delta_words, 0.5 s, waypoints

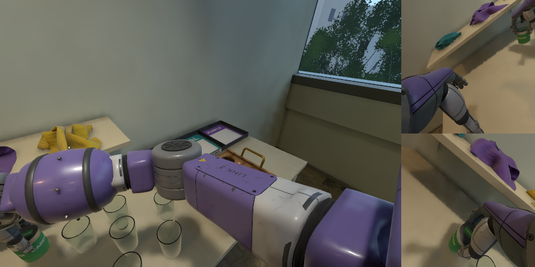R -411 404 216, 0 100 -1, -78 0 63, 46, tips 15 16 124, 23 76 125, 6 77 125, -10 43 56. L -534 320 -172, 0 100 0, 66 0 -75, 96, tips 15 12 123, 21 -106 124, 4 -106 125, -13 -107 122. Base. Head -41 29. Camera 1323, 0 49 87, 100 0 0

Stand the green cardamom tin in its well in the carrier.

R right 75 up 58 near 15 cw 2 close 15t501514498i499493499m500492498r500500500 L right 0 B500500500
